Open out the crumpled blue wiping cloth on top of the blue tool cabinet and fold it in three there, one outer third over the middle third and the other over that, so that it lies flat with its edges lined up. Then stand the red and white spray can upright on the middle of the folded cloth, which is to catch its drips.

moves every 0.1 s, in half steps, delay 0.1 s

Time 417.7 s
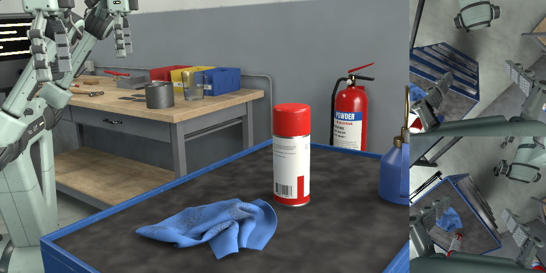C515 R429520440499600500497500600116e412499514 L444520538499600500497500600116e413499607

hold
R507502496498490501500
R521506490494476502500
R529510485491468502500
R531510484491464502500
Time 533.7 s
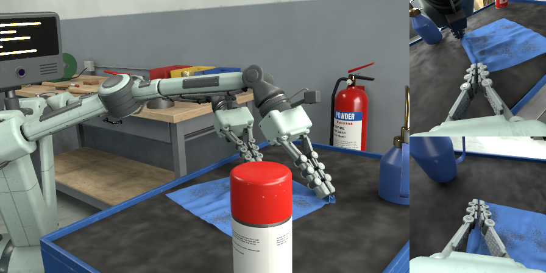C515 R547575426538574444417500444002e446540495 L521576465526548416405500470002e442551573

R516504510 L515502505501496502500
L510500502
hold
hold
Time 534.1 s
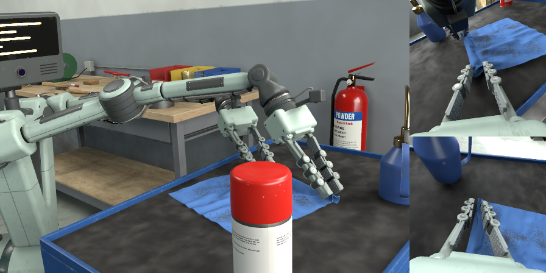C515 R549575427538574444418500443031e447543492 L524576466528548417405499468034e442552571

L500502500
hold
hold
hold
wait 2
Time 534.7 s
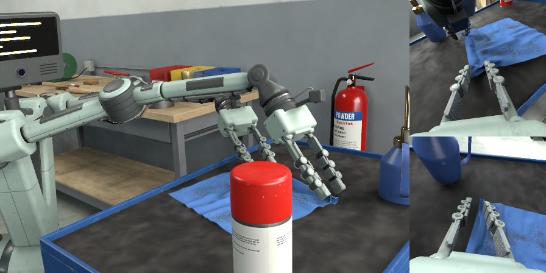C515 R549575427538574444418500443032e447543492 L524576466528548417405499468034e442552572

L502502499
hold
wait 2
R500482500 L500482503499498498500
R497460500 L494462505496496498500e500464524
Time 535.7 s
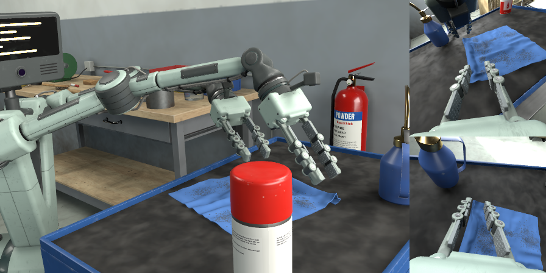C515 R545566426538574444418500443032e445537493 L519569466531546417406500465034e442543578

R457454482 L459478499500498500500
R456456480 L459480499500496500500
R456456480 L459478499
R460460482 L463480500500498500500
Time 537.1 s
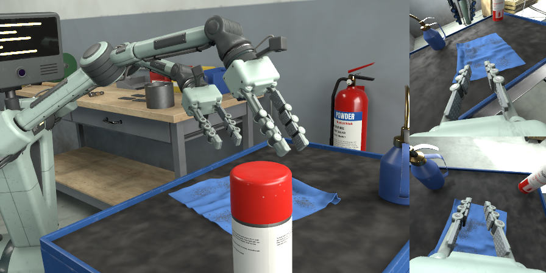C515 R530550419538574444418500443032e437522500 L505561466534546418408500461034e437527586

R468524470511502506500 L464506465503496500500
R460528461512502508500 L456510456503494500500
R460526463512502508505 L459508459503494500500
R463526466512502508500 L459508459503494503500
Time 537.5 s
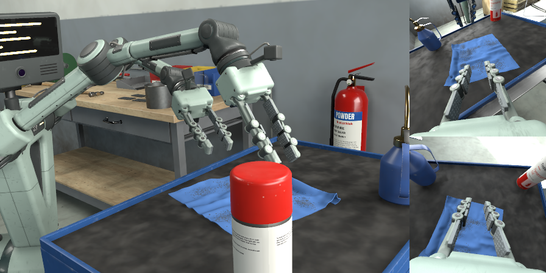C515 R523555412534579449417500445032e436520495 L498563459536548420409500458029e431520578

R463528464512504508500 L457510458503494503500
R464526465512504508500 L459510459503494500500
R463526466512502508500 L459508459503494500500
R461526468512502508500 L459508459501494502500
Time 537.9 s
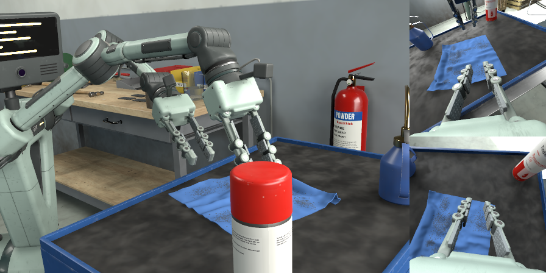C515 R515561405528586457416500446027e436519488 L489565450540550423411500454027e422514567

R462528469511502509500 L460512461503496500500e467492457
R470538475509502508500 L466528471504496502500e493508477
R477548483508502506500 L477544483504496502500e516522494
R488536492 L486534491501498502500e518520500
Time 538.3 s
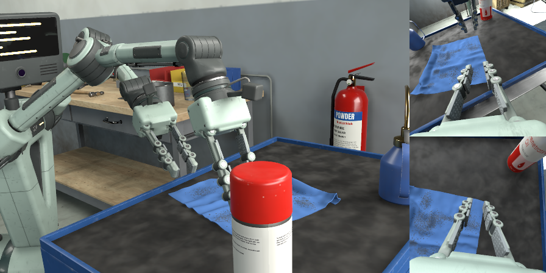C515 R507569399522590463415499448027e436519482 L481570442542552425413500451027e419515561

L495512497e510510502
R498498501 L498500501e504502502
R500498500 Le501500502
hold
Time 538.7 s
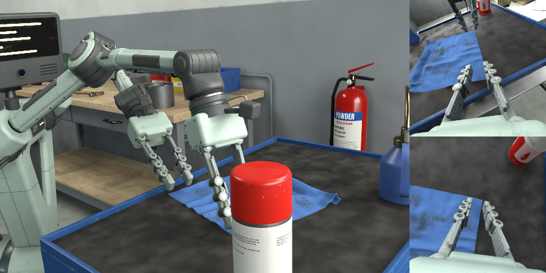C515 R506572398521591464415499448027e436519482 L479573442542552426413500451027e420516561

hold
R500504500 L500504500
R501510502 L500508500e506506500
R504512502 L502512499e507508502
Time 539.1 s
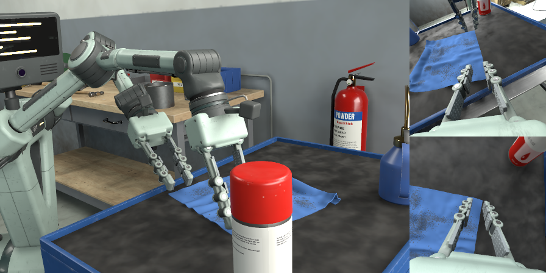C515 R507573398521591464415499448027e436520482 L480573442542552426413500451027e421517561

R504510502 L503510500e506506500
R501506502 L500506500e502502499
hold
hold
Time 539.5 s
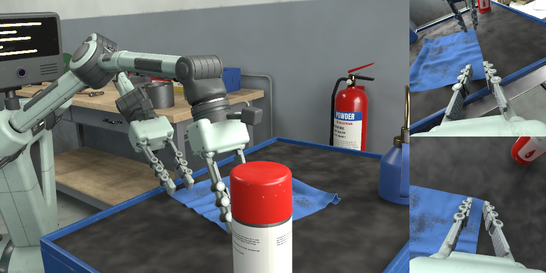C515 R507575398521591464415499448027e436520483 L480575442542552426413500451027e422518561

hold
R500502500 L500504500
R500506500 L500506500e504504502
R500508500 L500508500e506506500
R502506499 L500506500e504506502
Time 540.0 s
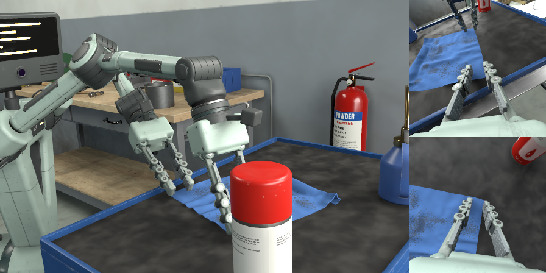C515 R507575398521591464415499448027e437521483 L480576442542552426413500451027e422518561

R499506498 L500504500e503504500
hold
R502506499
hold
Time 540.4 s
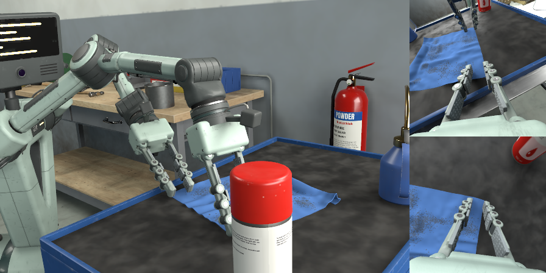C515 R507575398521591464415499448027e437521483 L480576442542552426413500451027e422519562

hold
R500506500500500500490 L502504499500500500490
R500508500500500500490 L499506498500500500490
R502508499501500502490 L499506498501500502490
hold
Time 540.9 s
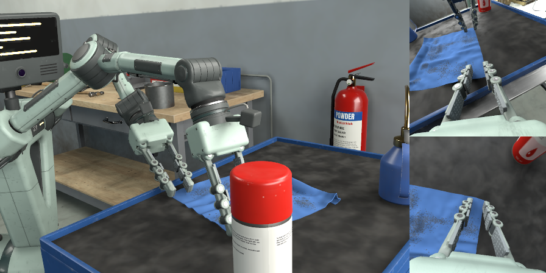C515 R507575398521591464415499448024e437521483 L480576442542552425413499451024e422518561

R500506497500500500492 L503504500502500499491
hold
hold
hold
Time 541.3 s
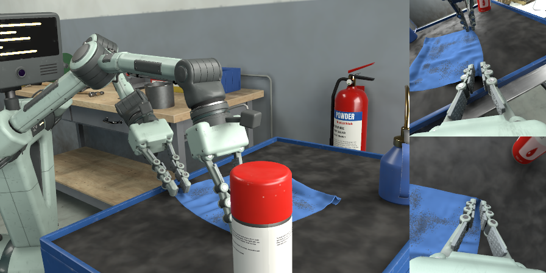C515 R507576398521591464415499448011e437521483 L480576442542552426413500451010e422518561

hold
R502506499501500502494 L502504499501500502495
R502506499501500502494 L502504499501500502495
hold
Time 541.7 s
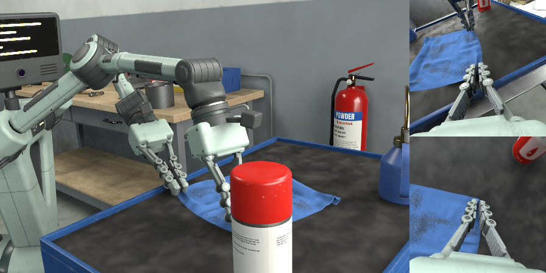C515 R507576398521591464415499448002e437521483 L480577441542552426413500451002e423519562

L500504500
R500506500
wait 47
R503494500500500500500 L503492500
R504482502499500498500 L505480503
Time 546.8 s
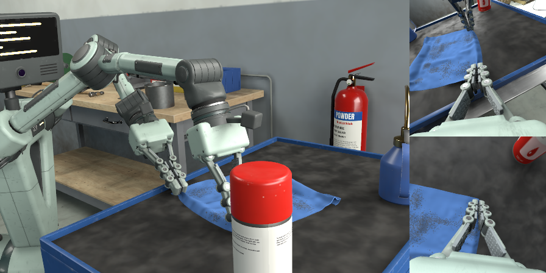C515 R507576398521591464415499448002e437521483 L480577442542552426413500451002e423519562

R505474503 L510472505
R505472506499500498500 L508472506
R510478505499500498500 L511478506
R514482509496500498500 L511482506
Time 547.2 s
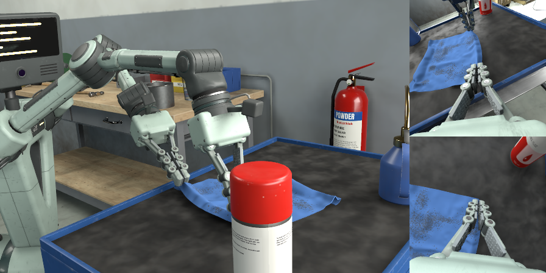C515 R508571399522590463415500448002e436520483 L481571443542553426413500451002e425520565

R514484509 L514482507
R514482509499500498500 L515484508
R514484507497500497500 L514484509
R514486507 L514486509
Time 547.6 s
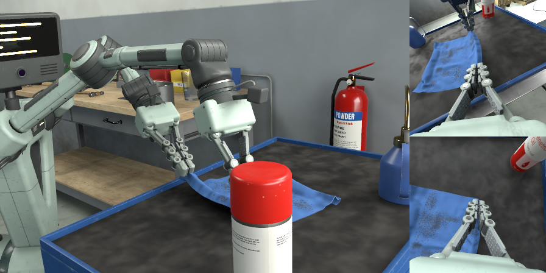C515 R511567401523589461415499448002e436520484 L484567444542553426413500451002e427521567

R516488512 L516488510
R518494511499500498500 L519494510
R520496514496500498500 L521496511
R520496514496500498500 L521496511
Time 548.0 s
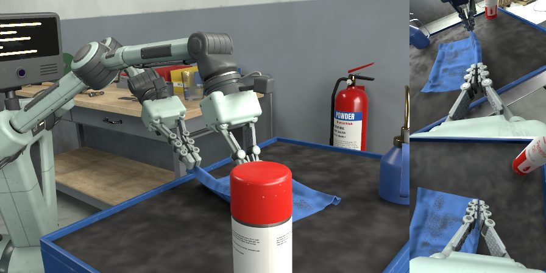C515 R515565403524589460415500448002e437521484 L488565446542553426413500451002e429522569

R519496513497500497500 L521496511
R519498510 L521496511
R518502511499500498500 L519500513
R516508510 L518506511
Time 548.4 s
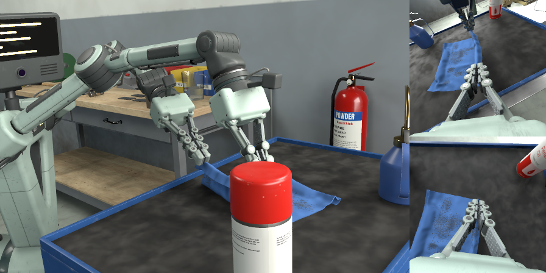C515 R519564406525587458415500448002e439524485 L493564449542553426413500451002e432525572

R516510510499500498500 L516510510
R516510510 L516510510
R516508512499500498500 L515510511
R515510511e504504502 L515512511
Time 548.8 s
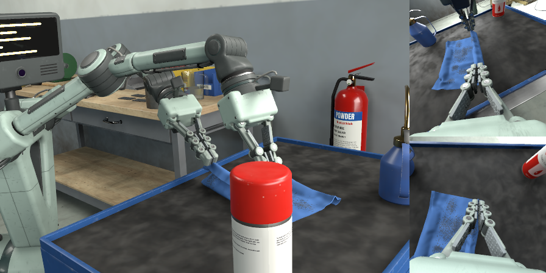C515 R523566409526587457414500448002e440526485 L496566452542553426413500451002e434528573

R514516509e504506502 L512518508
R512524508e505510503 L511524506
R512528508e507512505 L511528506
R511526506e505512503 L511526506
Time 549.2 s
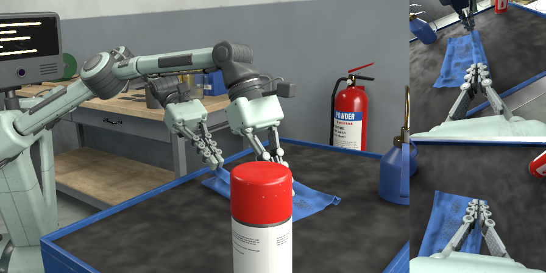C515 R526570411526586457414500448002e441528486 L499571453542553426413500451002e435530574

R507516505 L505516503
L501504502
R500498500
hold
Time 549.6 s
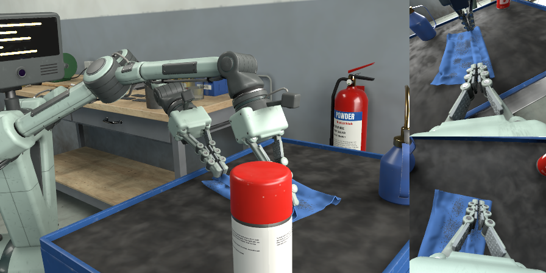C515 R527573411526586457414500448002e442529486 L500573454542552426413500451002e436531575

hold
hold
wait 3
R500500500498500501500
hold
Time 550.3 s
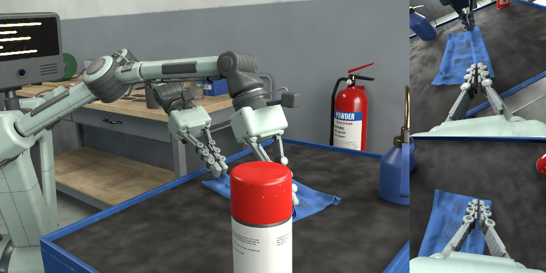C515 R527573411526586457415500448002e442529486 L500573454542553426413500451002e436531575

hold
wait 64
R500502500500500500536 L500502500500500500536
R500504500 L500504500
R501504502 L503504500
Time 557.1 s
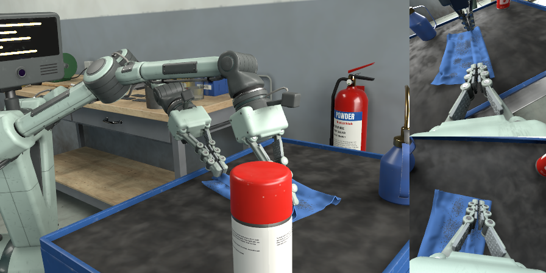C515 R527573411526586456415499448003e442529486 L500574454542553426413500451002e436531575

R505504503 L505504503
R514502509499500498500 L514502509
R520500514497500497500 L523498514
R528500520495500497500 L530498519
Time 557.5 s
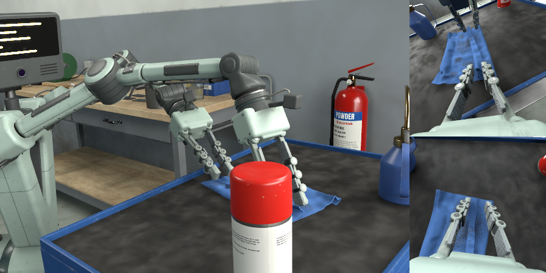C515 R529574412526586456414499448038e442530486 L502574455542553426413500451027e437532575

R534500521493500495500 L534500521
R537500524492500494500 L538500522
R538496525490500495500 L538498522
R531486520492498497500 L531486518497500500500
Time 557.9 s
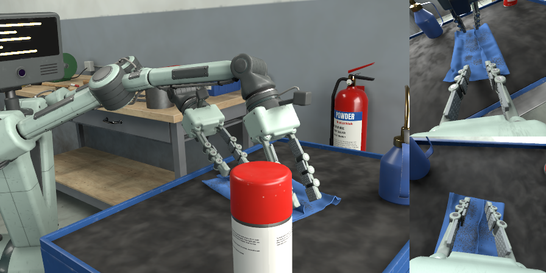C515 R537573418529582451414500448038e445536487 L510574460542553426413500451038e440539578

R521478511495500497500 L523478514496500498500
R516470510496500495500 L516472512496502495500
R516472512496500495500 L515472511497502497500
R509484508 L511484506
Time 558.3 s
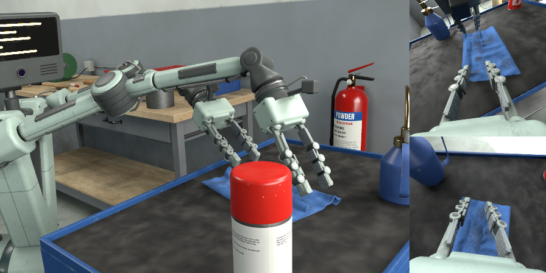C515 R542568421531579448415499448038e445537484 L515569463542550424412500452038e441540580

R503496500499500498500 L503496500
L500500500499500498500
hold
hold
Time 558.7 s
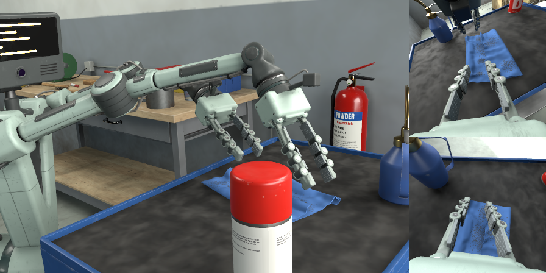C515 R542567421532578447414500448038e445537484 L516568464542549424412500452038e441541580

R505504503497500500489 L511502501501504502489
R512508508496500498500 L524506503501506502500
R519512510495498497500 L529512506501508502500
R518512508495500497500 L529512506500508500500
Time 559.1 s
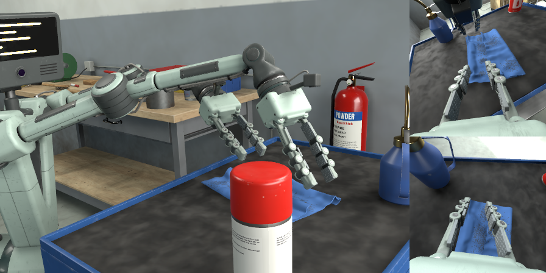C515 R544568423533577445415499448037e446539485 L519569465539550423411499455038e442546577

R515510508495500497500 L528510505500506500500
R514508507495500497500 L527510503502506499500
R508504503 L515506502
L504502502500500500500
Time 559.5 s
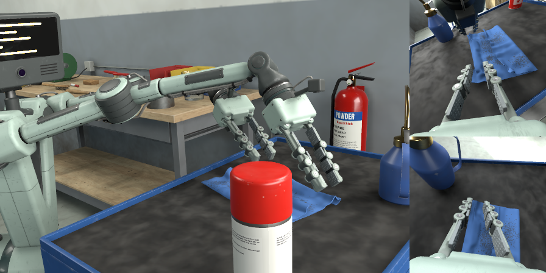C515 R547570424535574442415499448027e447542486 L525571466534551421408500460027e441552570

R500500500
hold
hold
R499506498500500500495 L501504502
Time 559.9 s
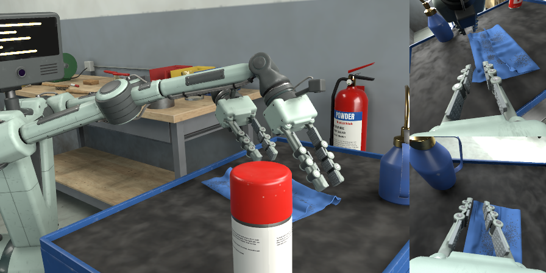C515 R548570424535574442415499448027e447542485 L525571466535551421409500460027e441551570

R497510497 L500510503
R499512498 L500514503
R502512499 L501512504
R500514497 L500512503
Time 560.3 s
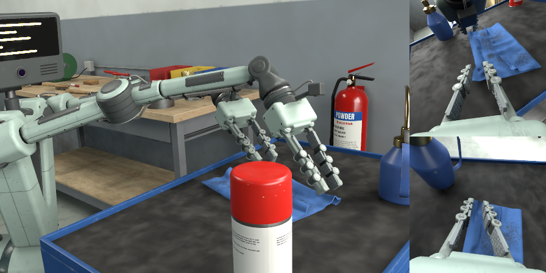C515 R547572424535574442415499448022e447542487 L525573466535551421409500459027e442552572

R497512497 L500512503
R499508498 L500508503
hold
R500500500
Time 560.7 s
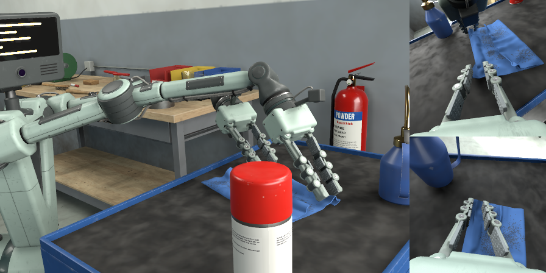C515 R547574423535574442415499448022e447543488 L525575467535551421409500459027e443553573

hold
L500500500
R501502502 L500504500
R501506502 L499508498
R500510500 L500508500
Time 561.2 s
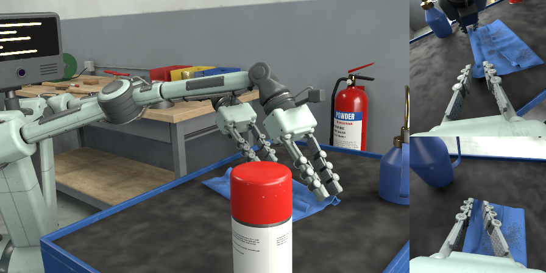C515 R547575424535574442415499448022e447543489 L525576467535551421409500459027e443553573

R500508500 L501506502
L501504502
L502504499
hold
hold
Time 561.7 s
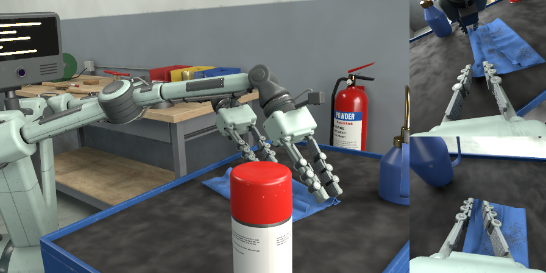C515 R547576424535574442415499448022e447543489 L525576467535551421409500459027e443554574

R500506500500500500490 L500504500500500500490
R500506500500500500490 L500504500500500500490
R500506500501500502490 L502504499501500502490
hold
R500506497502500499491 L499504498500500500490
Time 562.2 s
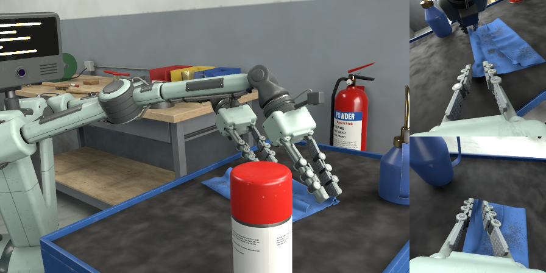C515 R547576424535574442415499448013e447543490 L525576467535551421409499459022e443554573

R502506499502500499497 L500504500500500500494
hold
hold
hold
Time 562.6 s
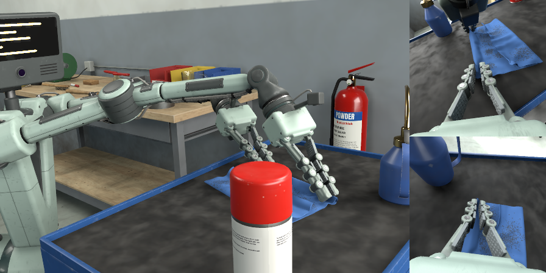C515 R547576424535574442415500448006e447543490 L525576467535550421409500459012e443554574

hold
hold
hold
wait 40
R500504497501500502495 L500504497501500502494
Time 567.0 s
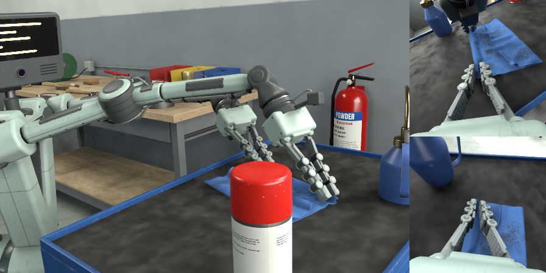C515 R547576424535573442415500448008e447543490 L525576467535550421409500459012e443554574

R500506497 L500504497501500502494
L499504498500502500494
L500504500
hold
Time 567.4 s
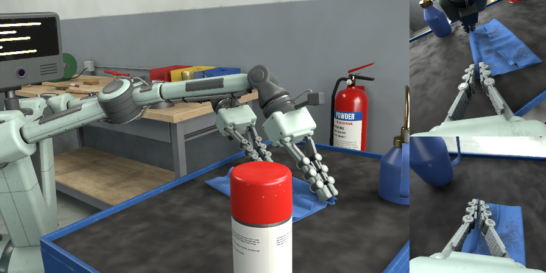C515 R547576424535574442415500448003e447543490 L525577467534550421408500460003e443554574

hold
hold
R500506500500500500490
hold
hold
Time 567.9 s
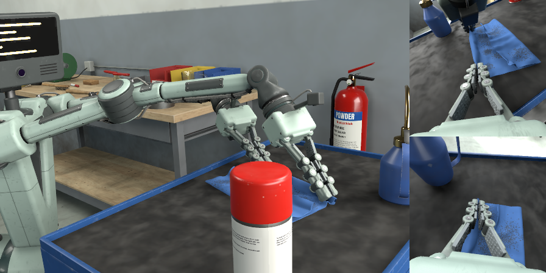C515 R547576424535574442415500448003e447543491 L525577467534550421408499460003e443554574

R502506499
hold
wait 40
R499496498 L499492498501498502500
R497484497 L495480497
